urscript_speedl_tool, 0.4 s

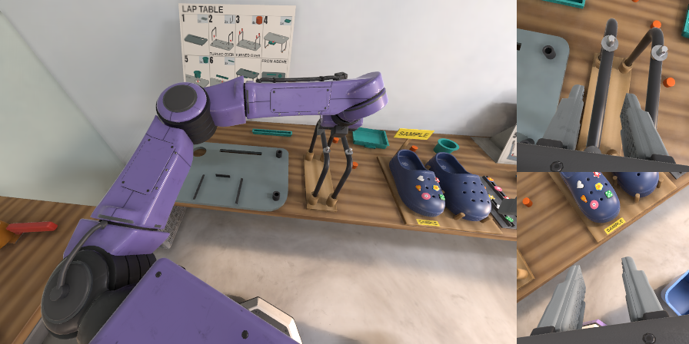R 468 291 156, 31 82 49, 85 0 -53, 40. L 214 350 471, 6 82 58, 99 0 -11, 40. Base. Head 27 49. Camera 617, 0 76 65, 100 0 0

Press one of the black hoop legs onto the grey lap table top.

speedl(in_tool([0.000, 0.000, 0.000, 0.00, 0.00, 0.00]), a=5) # right
rq_move(147) # right
speedl(in_tool([-0.026, 0.000, 0.083, 0.00, 0.00, 0.00]), a=5) # left
rq_move(147) # left
set_base([0.000, 0.000, 0.000])
set_head([0.00, 0.00])
